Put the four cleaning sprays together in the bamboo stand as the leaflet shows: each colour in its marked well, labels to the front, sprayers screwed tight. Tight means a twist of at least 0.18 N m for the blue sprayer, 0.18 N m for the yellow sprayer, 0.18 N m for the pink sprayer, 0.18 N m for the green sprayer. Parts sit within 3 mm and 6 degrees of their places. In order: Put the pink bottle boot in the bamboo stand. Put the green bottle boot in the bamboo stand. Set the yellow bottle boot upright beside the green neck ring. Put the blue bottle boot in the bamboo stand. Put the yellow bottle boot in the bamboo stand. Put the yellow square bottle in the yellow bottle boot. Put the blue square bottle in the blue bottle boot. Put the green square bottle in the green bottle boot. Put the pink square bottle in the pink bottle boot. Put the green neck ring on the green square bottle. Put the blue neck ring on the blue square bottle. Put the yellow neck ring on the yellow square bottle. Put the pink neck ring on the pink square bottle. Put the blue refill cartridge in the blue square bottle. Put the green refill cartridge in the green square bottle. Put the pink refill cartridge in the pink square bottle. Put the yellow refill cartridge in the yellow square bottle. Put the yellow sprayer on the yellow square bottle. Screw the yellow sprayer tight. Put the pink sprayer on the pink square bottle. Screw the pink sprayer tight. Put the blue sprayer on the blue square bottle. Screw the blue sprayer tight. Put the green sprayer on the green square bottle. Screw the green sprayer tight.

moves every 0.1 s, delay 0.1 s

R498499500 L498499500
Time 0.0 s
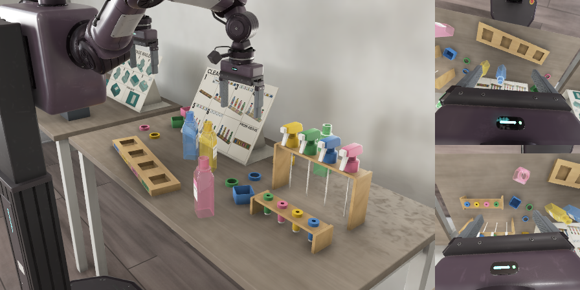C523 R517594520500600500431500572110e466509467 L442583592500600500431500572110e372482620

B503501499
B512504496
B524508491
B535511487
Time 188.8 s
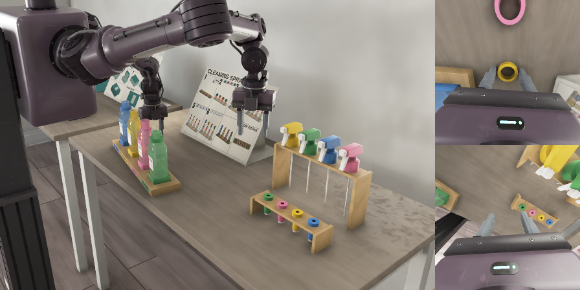C523 R526616532500600500596500470058e495528467 L435671666500600500588500547042e376556652

hold
hold
L499497499500500500492
L501485496
L504471492
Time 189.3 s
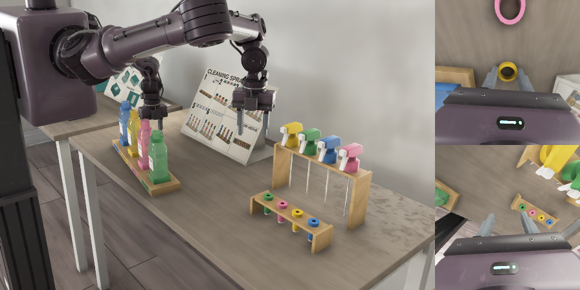C523 R526616532500600500596500470058e495528467 L435669665500600500588500547042e375555653

L507460485
L509455478
L509452474e500479499
L506453473e500477498
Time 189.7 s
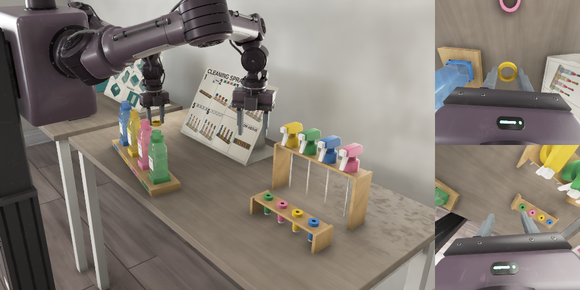C523 R526616532500600500596500470058e495528467 L438652658500600501588499547042e373549653

L502453473e497478498
L498453473499500500500e494480498
L495453473e495475496
L492455472e495471494
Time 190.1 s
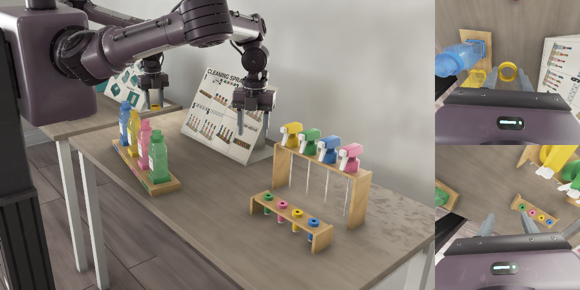C523 R526616532500600500596500470058e495528467 L439631646501600500588499547042e370539653

L487468465e496473493
L481484457e495483495
L478494453e497493498
L478499453e501498499
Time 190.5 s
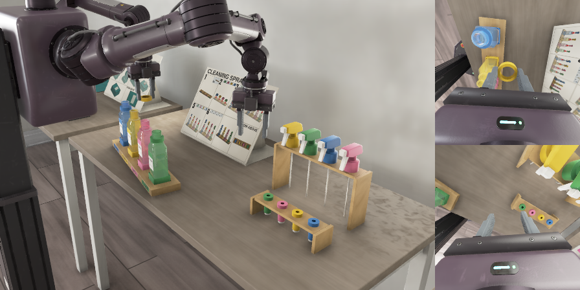C523 R526616532500600500596500470058e495528467 L433619629500600501588499547042e366528650

L482503460
L489504469
L494504481
L497504491
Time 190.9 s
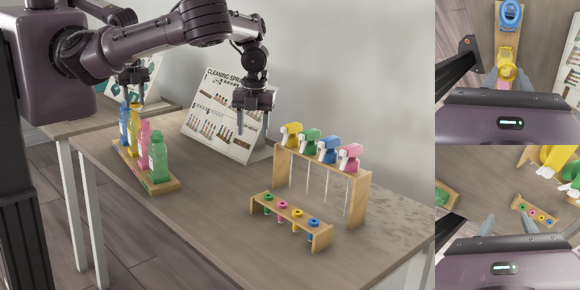C523 R526616532500600500596500470058e495528467 L427621613500600500588500547042e367527650

hold
hold
hold
hold
